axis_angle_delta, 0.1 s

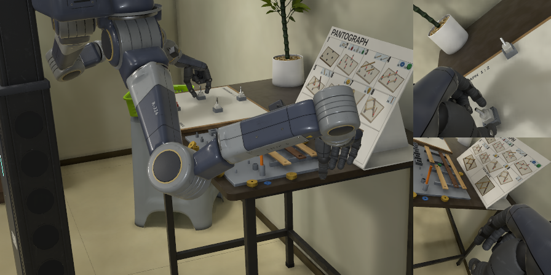R 354 -472 129, 6 30 -95, 70 66 26, 20, tips 15 30 124, 21 64 126, 4 64 125, -12 65 122, -28 67 109. L 538 477 40, 12 -4 -99, -99 7 -13, 15, tips 15 -26 124, 15 -68 125, 6 -44 72, -10 -40 65, -22 -39 59. Base. Camera -366 -1489 629, 40 86 -33, 90 -44 -6

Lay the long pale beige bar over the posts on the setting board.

right position: 0.0 0.0 0.0; thumb: 0.0 -0.1 0.0; index: 0.0 0.0 0.0; middle: 0.0 0.1 0.0; ring: 0.0 0.0 0.0; little: 0.0 0.0 0.0
left position: 0.0 -0.2 1.0; gripper: 1.6; thumb: -0.1 0.1 0.0; index: 0.0 0.0 0.0; middle: 0.0 0.0 0.1; ring: 0.0 0.0 0.0; little: 0.0 0.0 0.0
base: 0.0 0.0 0.0
